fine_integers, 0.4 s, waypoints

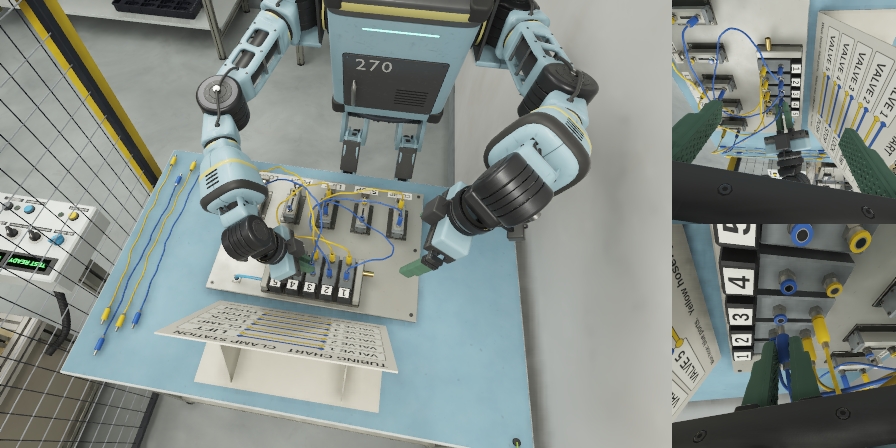R 586 -138 106, -20 49 -85, -93 -36 1, 11. L 619 75 345, -9 -37 -93, 97 -25 1, 110. Base. Camera 943 -26 911, -51 -7 -86, -15 99 1
58608,-13805,10638,-22694,15650,6610,1138,61909,7453,34462,22683,17486,-4375,10962,0,0,0

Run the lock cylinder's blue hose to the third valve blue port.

58613,-13768,9397,-22699,15654,6600,32,61883,7460,34499,22683,17483,-4371,10962,-1,-8,0
